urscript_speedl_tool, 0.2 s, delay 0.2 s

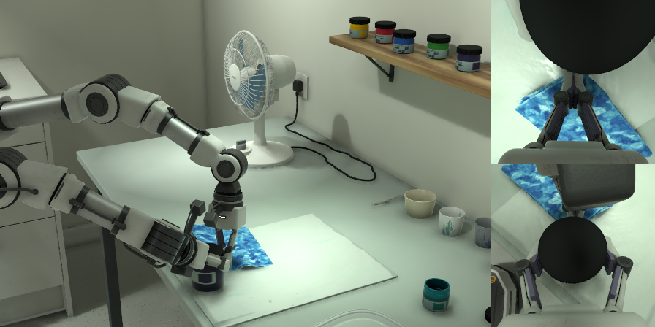R -92 751 1308, 34 62 71, 91 -1 -42, 70. L -59 785 1367, -7 98 -19, -92 1 39, 0. Camera 806, -1 37 93, 100 2 0

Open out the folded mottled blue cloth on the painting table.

speedl(in_tool([-0.001, 0.000, -0.001, 0.00, 0.00, 0.00]), a=5) # right
rq_move(93) # right
speedl(in_tool([-0.026, 0.000, -0.005, 0.00, 0.00, 0.00]), a=5) # left
rq_move(255) # left
